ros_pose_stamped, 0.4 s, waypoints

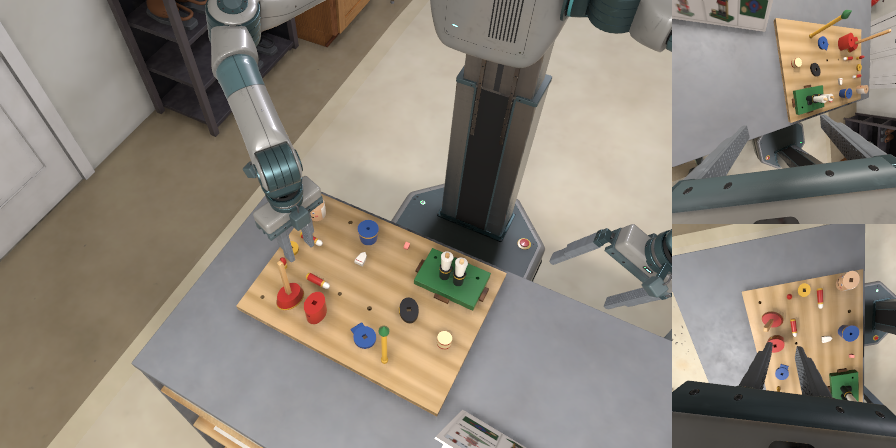R 700 -143 1069, -1 1 -100, -95 31 1, 41. L 517 386 1092, 1 -50 -87, 0 -87 50, 128. Base. Camera 1194 330 2101, -46 -34 -82, -51 86 -7
right_pose: {position: {x: 0.6998, y: -0.1434, z: 1.0687}, orientation: {x: 0.586, y: -0.810, z: -0.007, w: 0.001}}
right_gripper: {position: 0.0410}
left_pose: {position: {x: 0.5173, y: 0.3863, z: 1.0916}, orientation: {x: 0.966, y: 0.000, z: 0.006, w: 0.257}}
left_gripper: {position: 0.1280}
base: {forward: 0.0000, left: 0.0000, turn_left: 0.000}

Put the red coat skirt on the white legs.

right_pose: {position: {x: 0.7301, y: -0.1783, z: 1.0516}, orientation: {x: 0.583, y: -0.813, z: 0.000, w: -0.002}}
left_pose: {position: {x: 0.5173, y: 0.3865, z: 1.0917}, orientation: {x: 0.966, y: 0.000, z: 0.005, w: 0.257}}
base: {forward: -0.0001, left: -0.0001, turn_left: 0.000}
